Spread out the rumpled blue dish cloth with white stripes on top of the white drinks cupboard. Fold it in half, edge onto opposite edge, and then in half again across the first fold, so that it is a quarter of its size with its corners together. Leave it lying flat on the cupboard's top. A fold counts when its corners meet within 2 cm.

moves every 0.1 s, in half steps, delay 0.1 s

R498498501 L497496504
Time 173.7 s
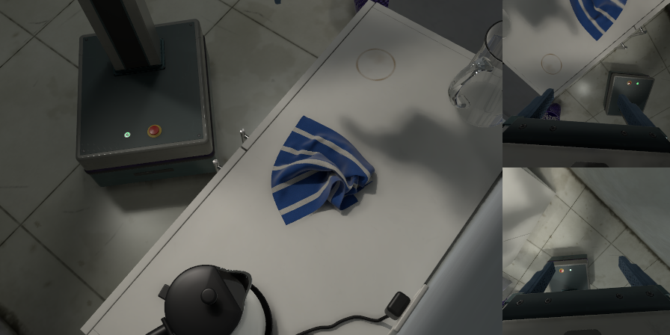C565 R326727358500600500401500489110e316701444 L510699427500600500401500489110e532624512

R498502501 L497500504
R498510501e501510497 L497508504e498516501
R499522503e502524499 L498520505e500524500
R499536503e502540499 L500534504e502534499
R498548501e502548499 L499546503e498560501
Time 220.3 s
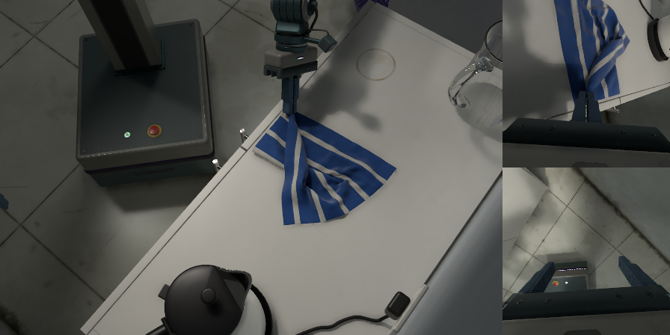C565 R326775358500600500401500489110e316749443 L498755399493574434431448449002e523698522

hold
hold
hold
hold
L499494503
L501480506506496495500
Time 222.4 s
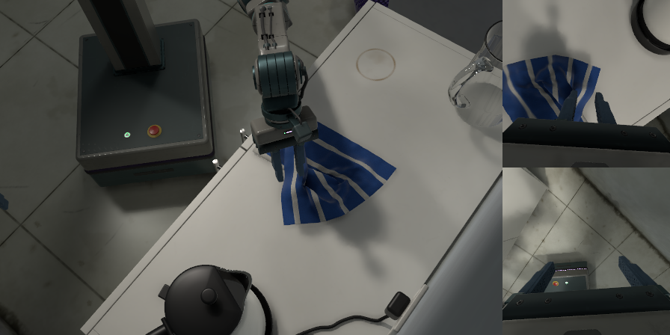C565 R326775358500600500401500489110e316749443 L497745355506590456404493473030e485735463

L494500415506526486500
L496498437503518489500
L499498464501510493500
L501498484500504496500
hold
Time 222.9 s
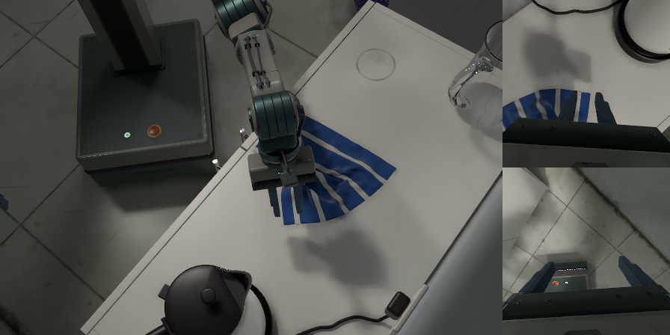C565 R326775358500600500401500489110e316749444 L496745340507591458401502488030e474730445

hold
hold
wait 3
L502498504
hold
hold
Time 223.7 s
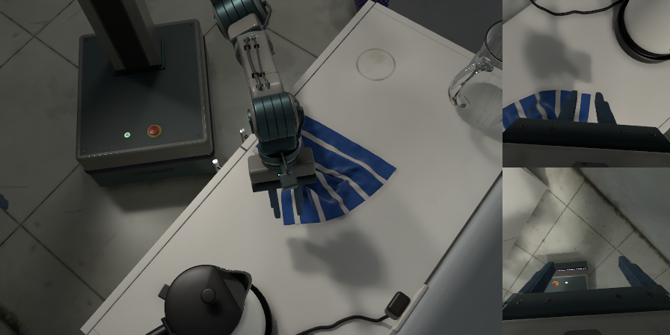C565 R326775358500600500401500489110e316749444 L496745340507591458401502488030e474730445

hold
hold
L493512513500506500500
L489528522500510500500
L489540526500510500500
L492538520
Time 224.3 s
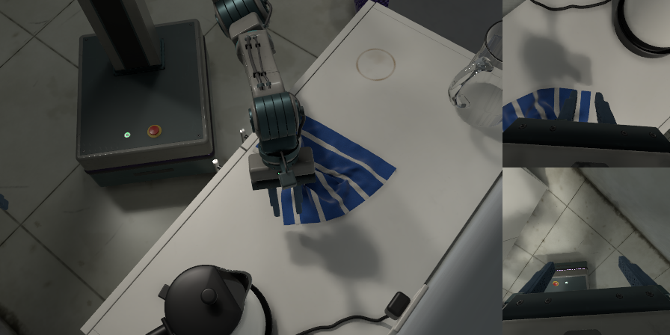C565 R326775358500600500401500489110e316749444 L495749342505591458400502492030e475732448

L497536511
L496536505500502500500
L496534502
L498530501
L499520503
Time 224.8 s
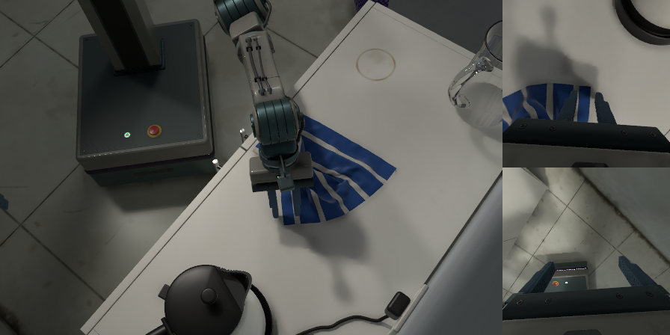C565 R326775358500600500401500489110e316749444 L495757343505591458400502494030e474734451

hold
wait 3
L498502501500500500470
hold
hold
hold
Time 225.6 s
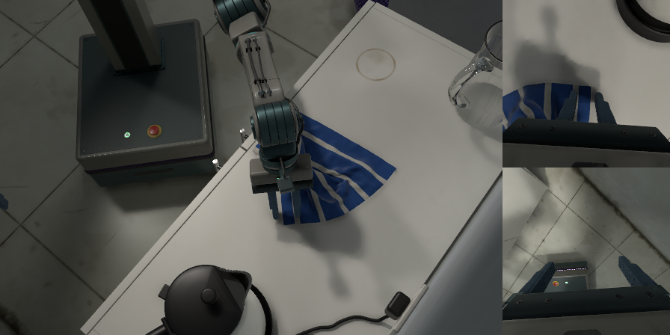C565 R325775358500600500401500489110e316749443 L495758343505590458400503494030e474735451

hold
hold
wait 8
L505490504501496502500
L516468510501488502500
L529444516499482503500
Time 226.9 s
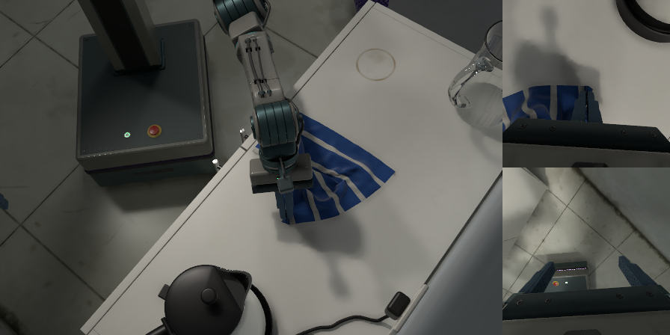C565 R325775358500600500401500489110e316749443 L495758343505590458400502493002e474735451

L539422523499476503500
L546416528497472508500
L551418530495470516500
L560426532493468522500
L563430535491468525500
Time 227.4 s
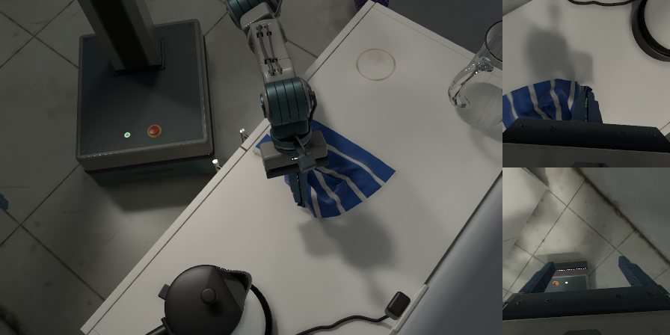C565 R326775358500600500401500489110e316749444 L503745348508590458403498476002e482731452

L569438536487466527500
L570448540484466529500
L575466540481466533500
L578486541476464535500
L579508535472468533500
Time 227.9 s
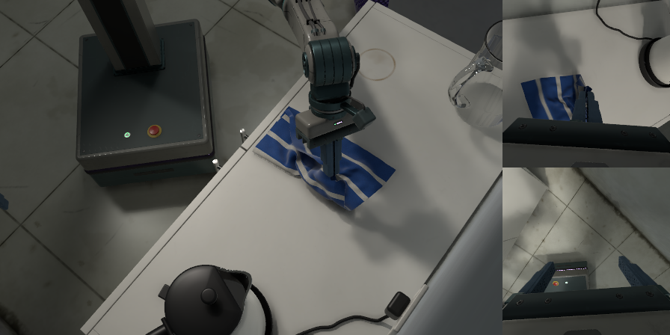C565 R326775358500600500401500489110e316749444 L518733355501587451414476455002e499723463

L576532526472474528500
L566542515475484522500
L554544508481488516500
L536532504487492509500
hold
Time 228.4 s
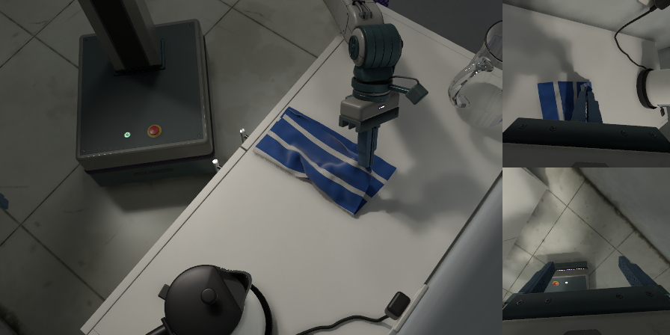C565 R326775358500600500401500489110e316749443 L533739360494576436430451448002e510718480

L505504502
hold
hold
hold
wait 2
L494494501
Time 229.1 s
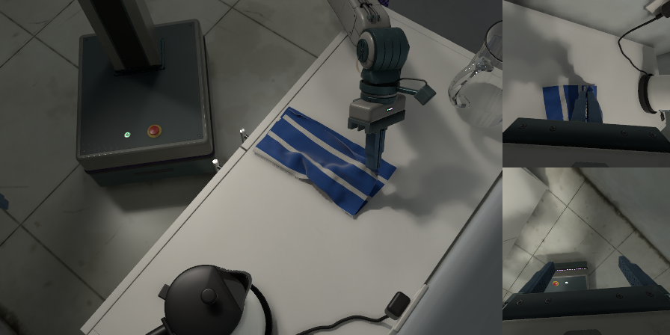C565 R326775358500600500401500489110e316749443 L536742360495574433432448448002e511718481

hold
hold
hold
hold
L505508506
L513518511
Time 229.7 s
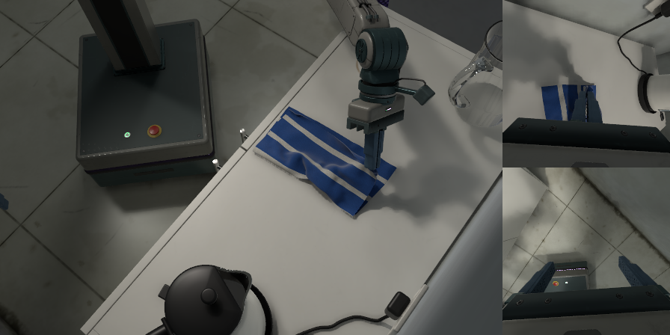C565 R326775358500600500401500489110e316749443 L535741360495574433432448448002e511718481

L520528517
L521528518
L521528518
L521528518501500502500
L521530518
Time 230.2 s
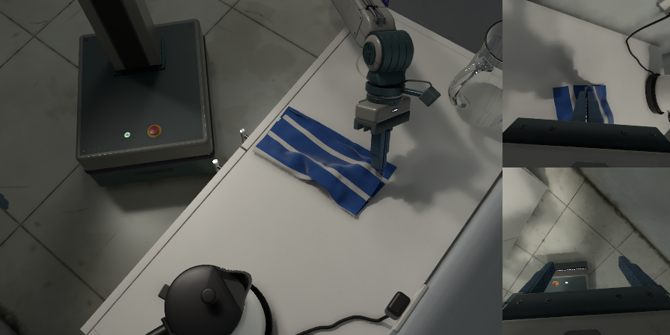C565 R326775358500600500401500489110e316749443 L539748363494574433432448448002e511718484

L521528518
L520528517
L519524515
L513516511
hold
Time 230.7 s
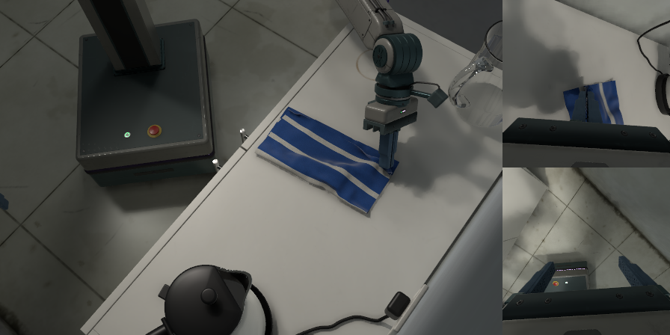C565 R326775358500600500401500489110e316749443 L544754366494574434433448448002e512718485

hold
hold
hold
hold
L496498502500500500528
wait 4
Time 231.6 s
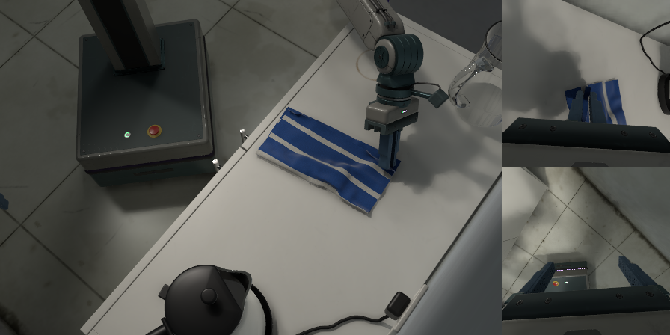C565 R326775358500600500401500489110e316749443 L545755366494575434432448448021e512718486

L499498503
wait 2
L500488504503498496500
L504470507511494492500
L507452510519490485500
L507440510527484479500
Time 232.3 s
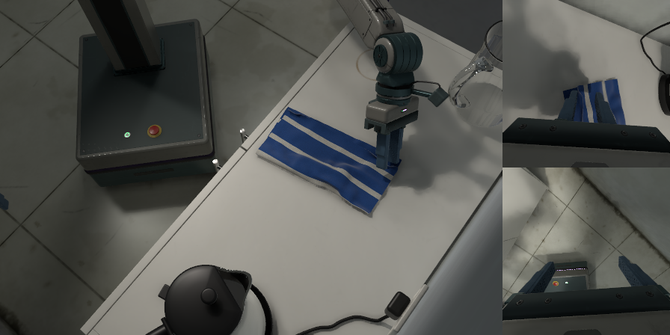C565 R326775358500600500401500489110e316749443 L545754367496576435432450446030e512718486

L503446505528496476500
L496460497524522476500
L490480489519550481500
L488492486518566482500
L485500483517572485500
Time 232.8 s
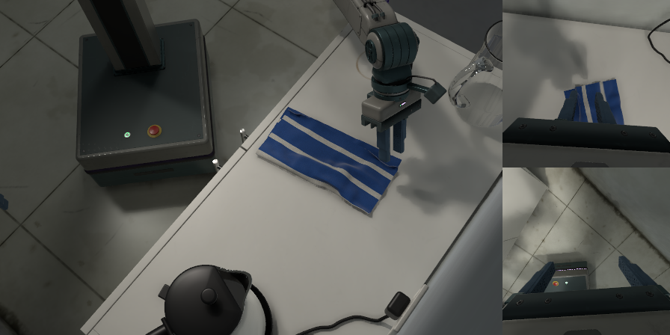C565 R325775358500600500401500489110e316749443 L545745367505586449422471444030e511716478

L483502480517574485500
L483504480517574485500
L482506478514574484500
L483506480514574484500
L483506480514574484500
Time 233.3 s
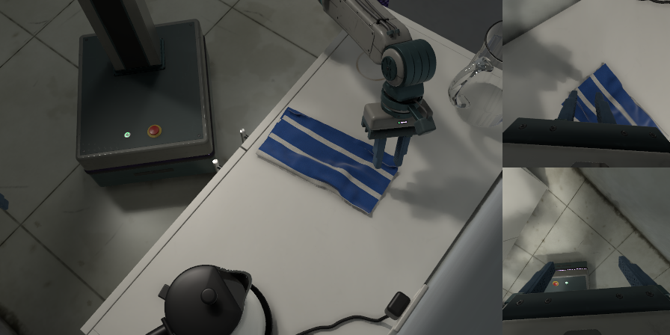C565 R326775358500600500401500489110e316749443 L543746362491592461402486490030e506714463

L483506480516574483500
L485506481516574483500
L485506481516574483500
L488506481516574483500
L490504485513560486500
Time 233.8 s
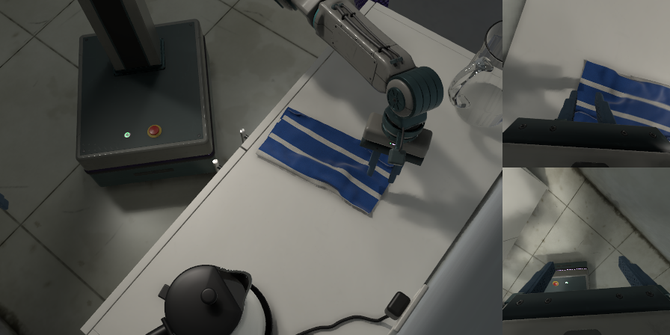C565 R326775358500600500401500489110e316749444 L540749358485596479409495542030e500707446

L494500492509536491500
hold
hold
hold
hold
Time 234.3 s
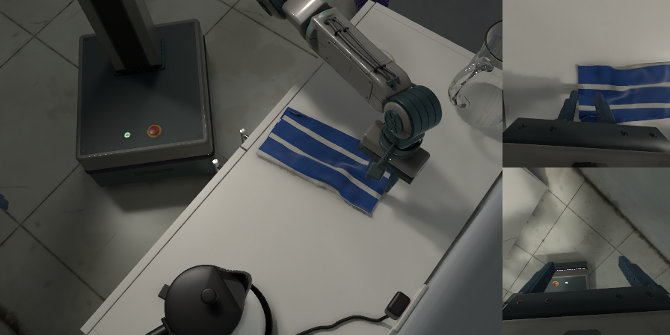C565 R326775358500600500401500489110e316749444 L539750356486598489424497564030e496702437

L501498506500474500494
L505500513499448498500
L508500520499428498500
L509500522499422498500
L511500521500422500500
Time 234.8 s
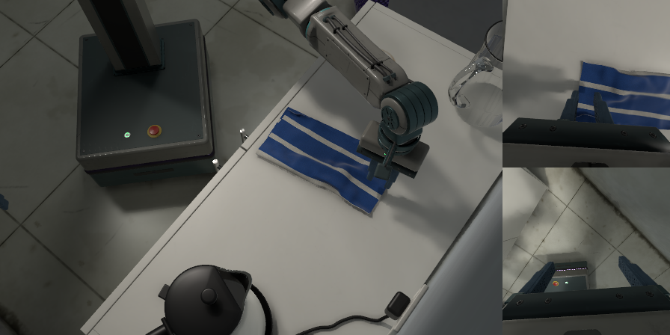C565 R326775358500600500401500489110e316749444 L540750357490599486411498545024e497706441

L510502520500422500500
L508502520500422500500
L509502522499422498500
L509500522501422497500
L510500524501420497500
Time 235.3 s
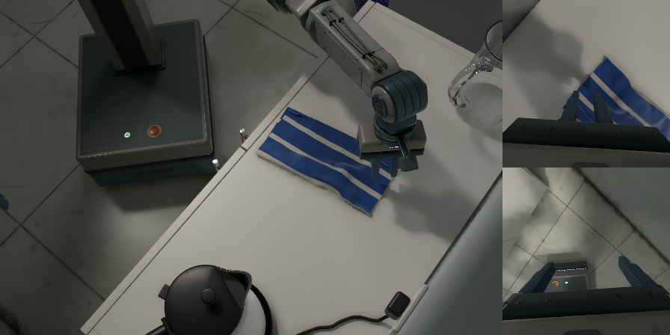C565 R326775358500600500401500489110e316749444 L542751361500599483401498489024e499712449

L509502522500420500500
L509502522499420498500
L510502524499422498500
L508502523501426497500
L505500518500448500500
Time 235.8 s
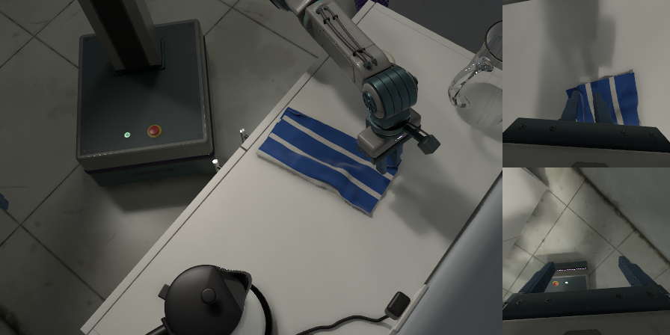C565 R326775358500600500401500489110e316749443 L545752366511598486423500436024e499716453

L500498509500472500500
L500496504
hold
hold
hold
hold
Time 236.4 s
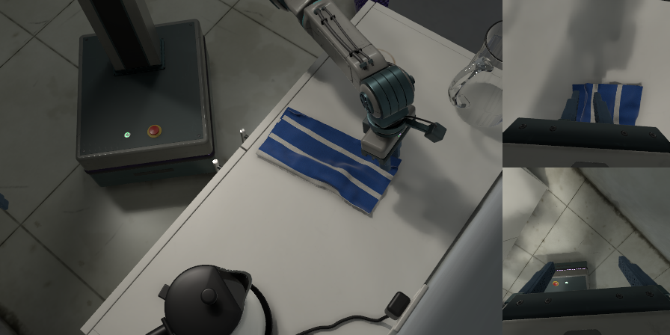C565 R326775358500600500401500489110e316749443 L546753368514598489440500420024e499716453

L498508501
L498520501
L496528502
L496528502
L498518501
hold
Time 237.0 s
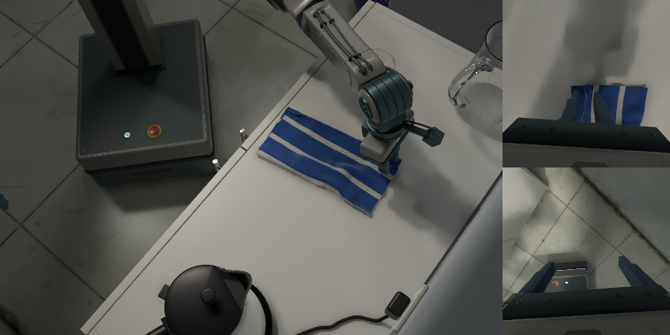C565 R326775358500600500401500489110e316749443 L546757368514598489440500420024e498717454

L498498501
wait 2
L496496502500500500490
L496496502500500500490
L498496501500500500490
hold
L499496503
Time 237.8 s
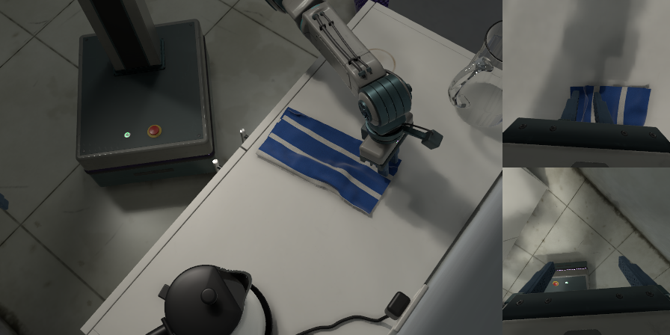C565 R326775358500600500401500489110e316749444 L546759367514598489440500420023e498718453

L497496504500500500493
L497496504500500500493
L498496501500500500495
L498496501
hold
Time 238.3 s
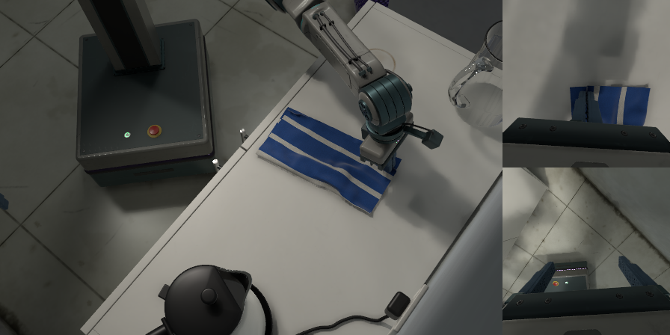C565 R326775358500600500401500489110e316749444 L546759367514598489440500420002e498718453

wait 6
L493488499498500501500
L487470496493500504500
L477452491486502507500
L474438489482502509500
L468434485479502511500
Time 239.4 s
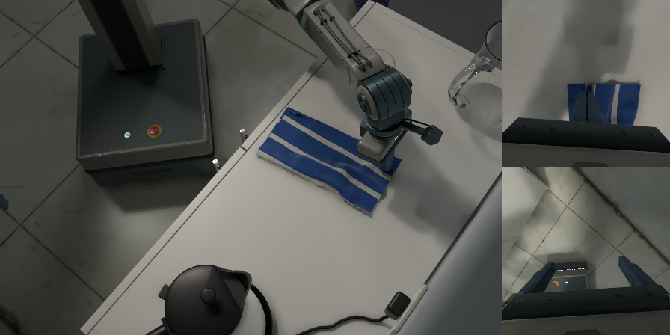C565 R326775358500600500401500489110e316749443 L544754366511598485440495421002e498717455

L464434483475502513500
L459436483472504515500
L459438481470504516500
L457438482470506516500
L459438481470504516500
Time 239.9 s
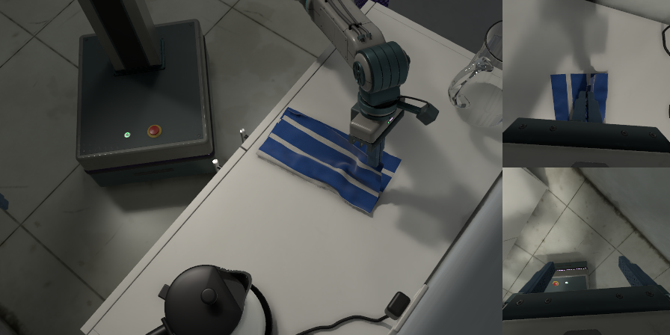C565 R326775358500600500401500489110e316749444 L536741362502594467439474425002e503717460

L460440485471504513500
L468448490472504510500
L475460495479502507500
L487476498487502505500
L493488499
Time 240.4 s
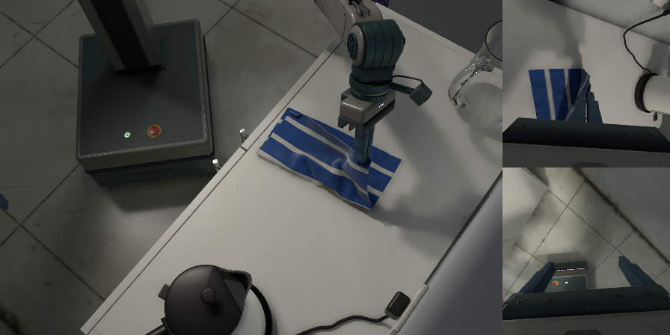C565 R326775358500600500401500489110e316749443 L529730359493586449440455433002e508716468

hold
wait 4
L499496503
hold
L500496504
L499496503
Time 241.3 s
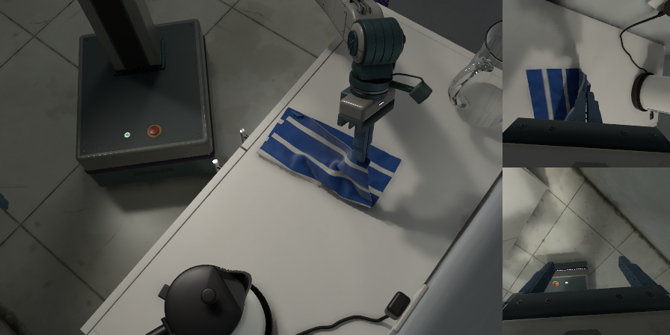C565 R326775358500600500401500489110e316749443 L529730359493585448440455434002e508715469

hold
hold
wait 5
L513500511497500499500
L527506522495500498500
L539512532493500499500
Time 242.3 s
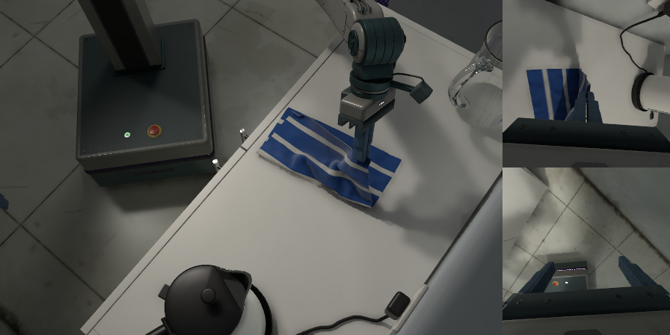C565 R326775358500600500401500489110e316749443 L530730359493585448440455434002e508715469

L543516534493500499500
L542520532492500497500
L540526529494500497500
L536532526495498494500
L534534525
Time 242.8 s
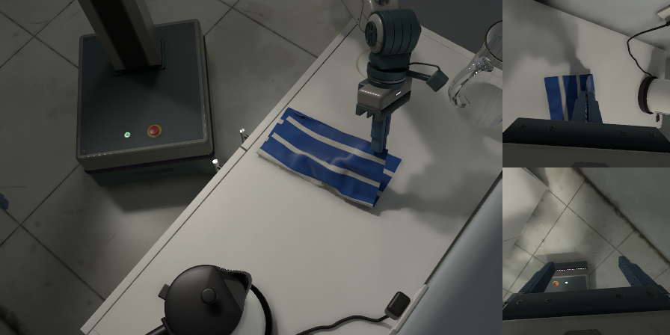C565 R326775358500600500401500489110e316749443 L538735366494583444440452436002e514713479

L527536522497498495500
L524538519
L520540517498500496500
L516538514
L513536511498500496500
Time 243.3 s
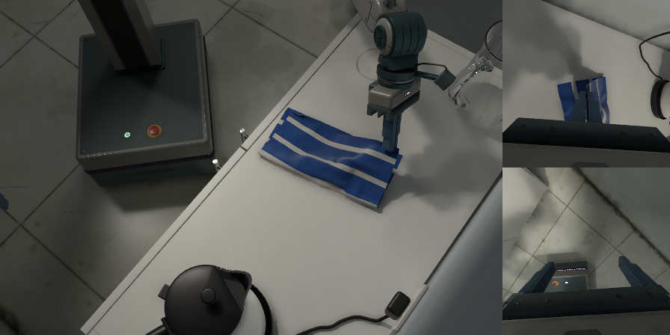C565 R326775358500600500401500489110e316749443 L545743370497582443439453436002e515713485

L510534511
L506534508
L504534507499500498500
L502534508
L502530508497500499500
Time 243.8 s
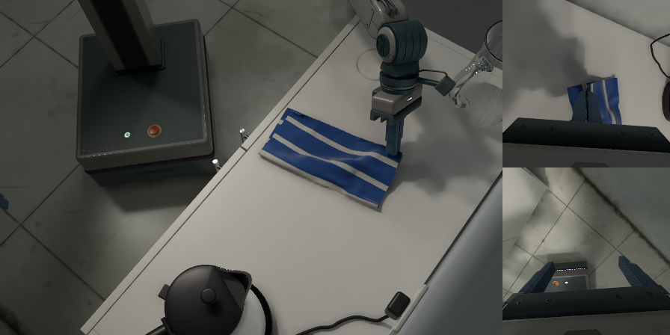C565 R326775358500600500401500489110e316749443 L547752371498581442438453437002e514715487

L501518506497500499500
hold
hold
hold
hold
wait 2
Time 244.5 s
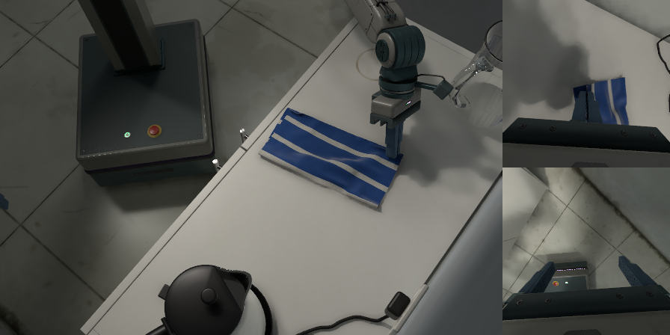C565 R326775358500600500401500489110e316749443 L548756372499581441438453437002e514716488

hold
L498492501500500500528
L498490501
L498490501
L496490502502500499500
L497478504512496494500
L496462505525496487500
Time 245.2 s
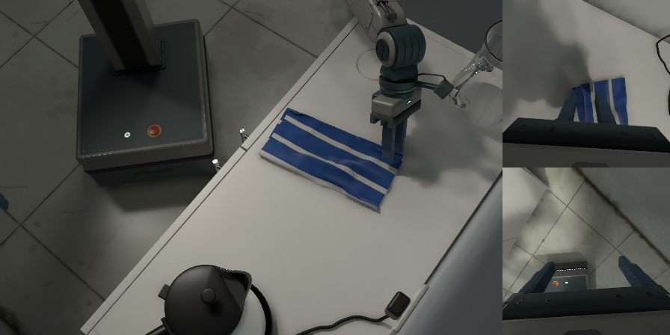C565 R326775358500600500401500489110e316749443 L548755372500582443438455436030e514716488

L496456500532504483500
L493462495533520481500
L494476488527542483500
L492486484523558484500
L493494481519568485500
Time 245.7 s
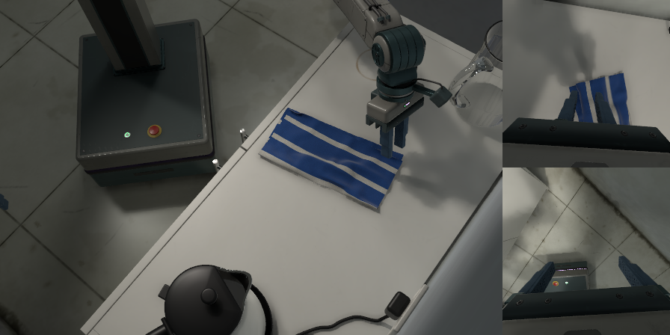C565 R326775358500600500401500489110e316749443 L547749371503591459425475438030e511716477

L490498480518572486500
L490498480517572489500
L490498480517572489500
L492498480516572487500
L492500480518572486500
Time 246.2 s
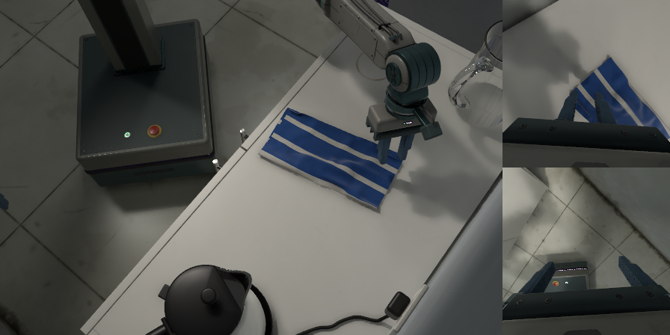C565 R326775358500600500401500489110e316749443 L546749367493596472402488482030e506713461

L493500479518572486500
L493498479518572486500
L494498480516572487500
L495498482516568487500
L494498489511548492500
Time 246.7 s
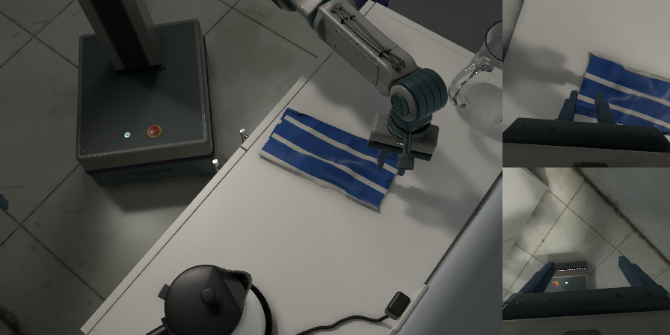C565 R326775358500600500401500489110e316749444 L545750362492599489406496534030e500706445

L497496495506526495500
hold
L499494503
hold
hold
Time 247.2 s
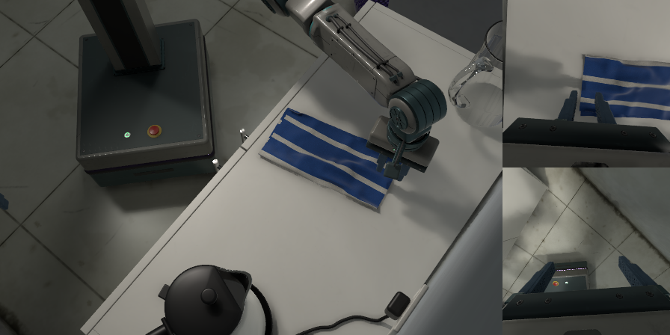C565 R326775358500600500401500489110e316749444 L545750360493600494413497549030e497702439

L498510501501500502500
L498522501502500504500
L496532502
L497534504502500504500
L497534504502500504500
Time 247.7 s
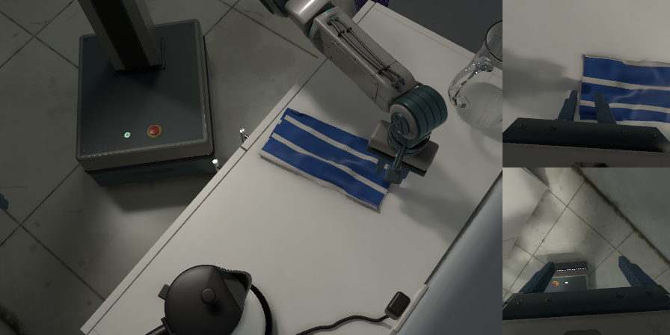C565 R326775358500600500401500489110e316749444 L545754360492600495413495549030e497701438

L496530502503500505500
L496520502
L496508502
hold
hold
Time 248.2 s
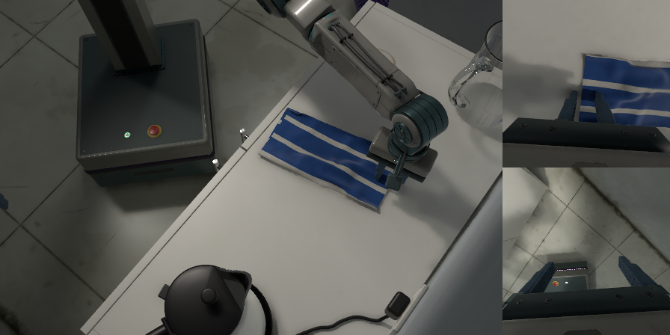C565 R325775358500600500401500489110e316749444 L545759360489599496413492548030e496698435

hold
L496500502500500500471
hold
hold
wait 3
L497500504
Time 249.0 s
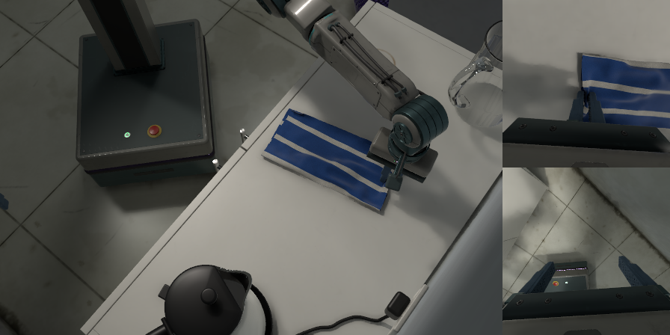C565 R326775358500600500401500489110e316749444 L545759360489599496413492549002e496698435

hold
hold
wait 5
L494492505499498498500
L489478508498498496500
L483464511496498493500
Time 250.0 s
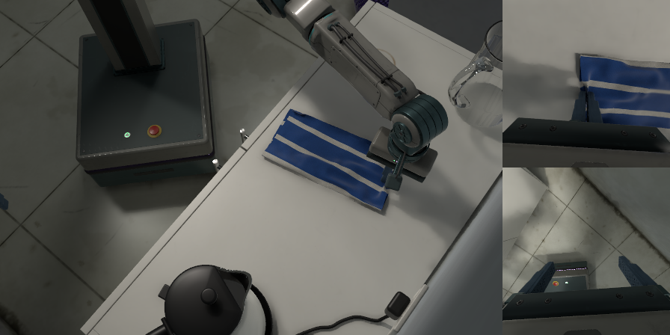C565 R326775358500600500401500489110e316749444 L544758361490599496413493548002e496701436

L480450513495500491500
L478448514494500492500
L480452513496500493500
L485466510
L489480506499500498500
